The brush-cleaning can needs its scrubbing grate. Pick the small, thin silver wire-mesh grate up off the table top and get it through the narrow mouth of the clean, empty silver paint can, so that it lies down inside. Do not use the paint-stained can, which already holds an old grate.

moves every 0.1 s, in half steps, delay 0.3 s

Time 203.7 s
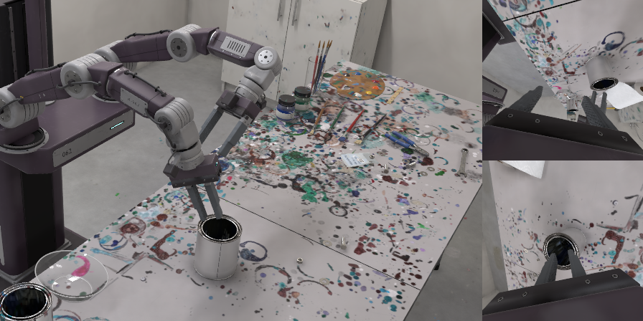C533 R511733557538592493409539516042e431669595 L507719607452570448560483422093e484676674

hold
hold
hold
hold
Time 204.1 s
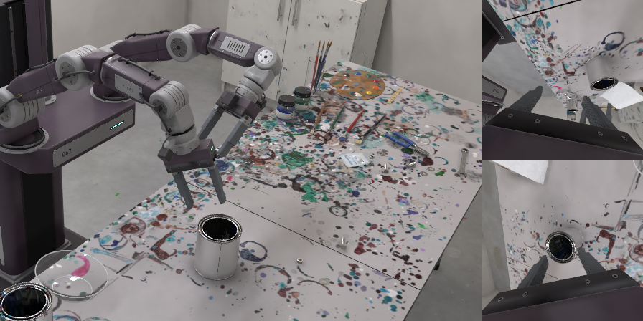C533 R508727557537593493409538516069e428666596 L507719607452570448560483422093e485676674

hold
hold
hold
hold
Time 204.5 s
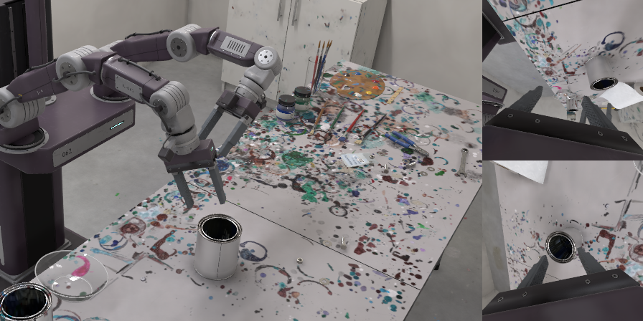C533 R508727557537593493409538516069e429666596 L507719607452570448560483422093e484676674

hold
hold
hold
hold
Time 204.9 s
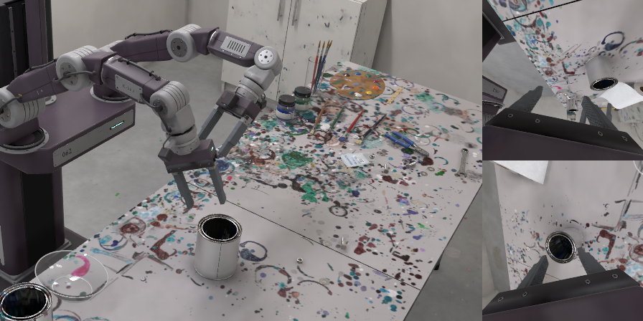C533 R508727557537593493409538516069e429666596 L507719607452570448560483422093e484676674

done
